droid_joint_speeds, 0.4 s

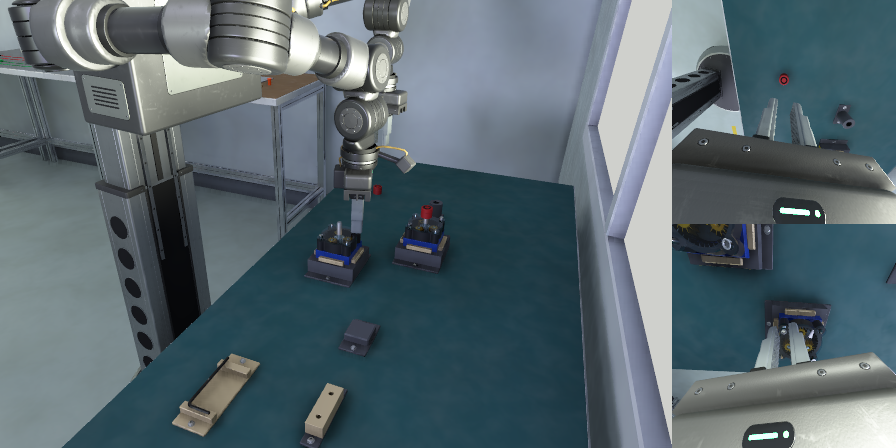R joints 95 1 -109 90 -71 6 154, 496 -18 88, -1 0 -100, 42 -91 0, 15. L joints 112 47 -119 136 -70 1 -97, 387 304 147, 0 0 -100, 100 -3 0, 20. Torso joints 787. Base. Camera 864 -739 515, -44 77 -47, 86 50 1

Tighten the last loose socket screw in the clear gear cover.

[0.19, -0.06, -0.31, 0.08, 0.34, 0.15, -1.99, 0.86, 0.00, 0.00, 0.00, 0.00, 0.00, 0.00, 0.00, 0.82, -0.001, 0.000, 0.000, 0.000]
